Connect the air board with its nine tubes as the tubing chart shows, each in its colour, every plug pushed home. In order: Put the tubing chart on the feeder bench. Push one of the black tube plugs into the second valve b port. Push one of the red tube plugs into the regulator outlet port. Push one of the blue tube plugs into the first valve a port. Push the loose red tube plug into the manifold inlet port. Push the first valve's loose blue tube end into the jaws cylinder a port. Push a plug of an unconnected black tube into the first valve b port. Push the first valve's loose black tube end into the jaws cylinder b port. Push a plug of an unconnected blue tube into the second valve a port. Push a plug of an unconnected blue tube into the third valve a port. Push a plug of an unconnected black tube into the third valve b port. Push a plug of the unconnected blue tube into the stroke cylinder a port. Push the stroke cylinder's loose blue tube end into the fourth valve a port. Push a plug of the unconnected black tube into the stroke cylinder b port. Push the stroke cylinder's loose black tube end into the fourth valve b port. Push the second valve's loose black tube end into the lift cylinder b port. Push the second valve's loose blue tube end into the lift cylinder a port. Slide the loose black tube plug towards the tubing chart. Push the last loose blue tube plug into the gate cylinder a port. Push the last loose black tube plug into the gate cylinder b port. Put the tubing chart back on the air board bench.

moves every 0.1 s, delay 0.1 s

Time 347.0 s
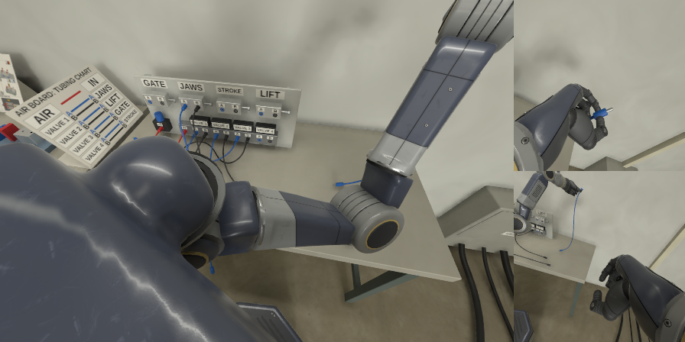C550 R644559193472590535531474592010t517529606i518564608m506544574r490540566l479539559e594567140 L613518360595518524524503403002t518465605i519442608m506455562r489456555l478457550e547579288 E550550

L466471499502487490500
L452484500501487493500
L448499502500489497500i502511493m500500501r500500501l501501501
L448510505499492500500t501488495i502513492
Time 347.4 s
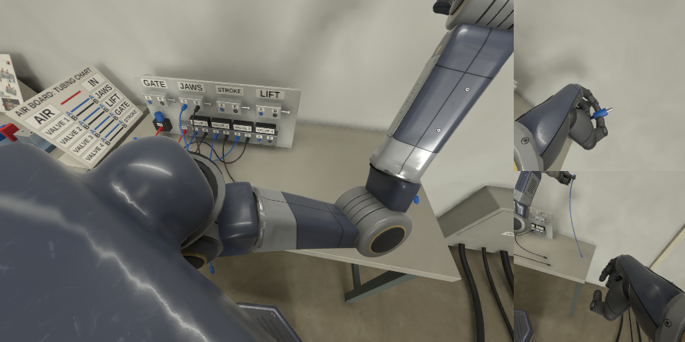C550 R644559193472590535531474592010t517529606i518564608m506544574r490540566l479539559e594567140 L597507360590505543543501410002t518465605i519442608m506455562r489456555l478457550e548577286 E550550

L449517507498493502500t502486493i503515490
L449519507498493502500t502484491i502517488
L450520508498493503500t503482490i502519487
L450520510497492504500t503480489i505520486
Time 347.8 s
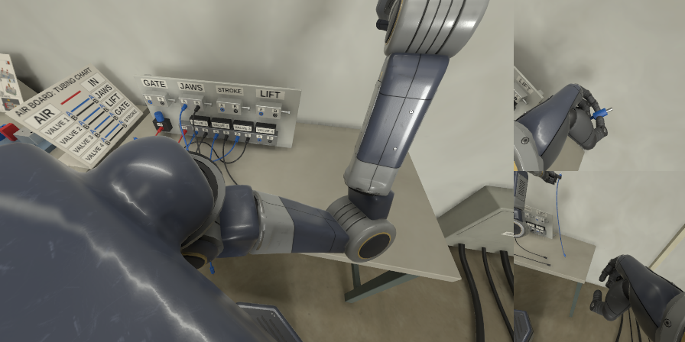C550 R644559193472590535531474592010t517529606i518564608m506544574r490540566l479539559e594567140 L575514363585507552552500415002t518465605i518442607m506455563r490457556l478458551e546584286 E550550

L450520513497491504500
L451520514496490503500
L454520516495490503500
L456521519495489504500
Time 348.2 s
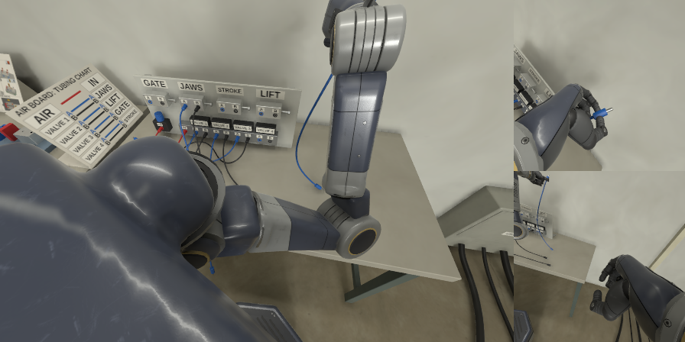C550 R644559193472590535531474592010t517529606i518564608m506544574r490540566l479539559e594567140 L553524369576515563564498423001t518465605i518443607m506455563r490457556l478458551e544589289 E550550

L457521521495488504500t503483491i504517489r500500499l500500499
L458521522495487504500t502487494i503514492m500499499l500499499
L458521522495486505500t502492497i502510495r500500498
L457520522494486504500m500500499r500500499
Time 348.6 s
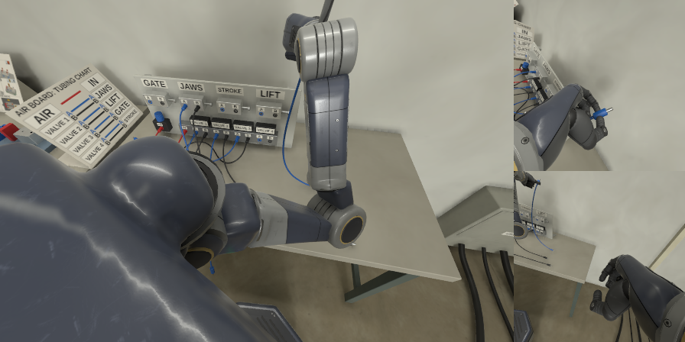C550 R644559193472590535531474592010t517529606i518564608m506544574r490540566l479539559e594567140 L534534379562524575577498437002t518465605i518442608m506455562r490457555l478458550e540592295 E550550

L458521523493487504500i502510494
L460523523493488504500
L460526521493488505500
L460527518492489505500
